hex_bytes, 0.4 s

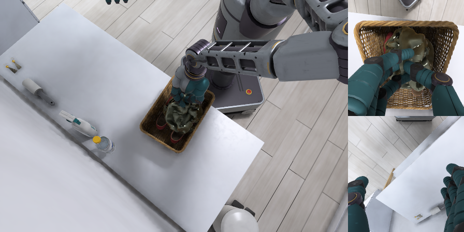R -258 748 895, 0 100 0, 13 0 -99, 202, tips 0 -119 232, 37 116 235, 0 116 235, -37 116 235. L 70 991 410, -7 100 -6, 85 3 -53, 0, tips 0 6 228, 37 8 229, 0 -21 237, -37 5 229. Camera 1940, 1 95 31, 100 -1 0

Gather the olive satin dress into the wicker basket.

7FD8088018008007FF0008008008008008008008008008008008008008787F29CF7F180E7FFFFF800800800800800800800800800800800800
